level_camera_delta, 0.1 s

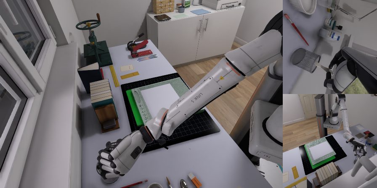R -204 569 262, -91 34 22, -23 1 -97, 5, tips 25 46 155, 26 82 158, 9 64 89, -14 61 80, -31 60 72. Camera 731, -5 68 73, 100 8 0

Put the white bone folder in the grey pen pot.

R500525500500500500495t501511495i501490494m500500501r500500500l500500500
